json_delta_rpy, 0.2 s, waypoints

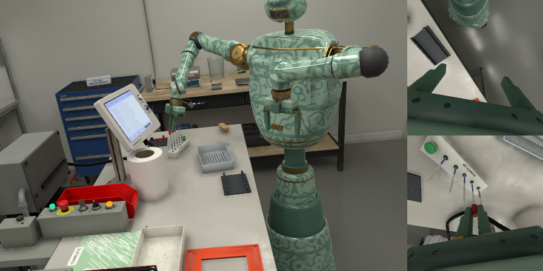R 287 -521 148, 34 -6 -94, 15 99 0, 11. L 321 134 272, 0 0 -100, 0 100 0, 110. Base. Camera 1387 790 769, -66 -66 -37, -67 73 -11

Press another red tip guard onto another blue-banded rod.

{"right": {"position": {"x": 0.3, "y": -0.2, "z": 3.6}, "rotation": {"roll": -0.1, "pitch": 0.0, "yaw": 0.0}, "grip": 0.00}, "left": {"position": {"x": 0.2, "y": -0.3, "z": 0.3}}, "base": {"forward": 0.2, "left": 0.0, "turn_left": 0.0}}
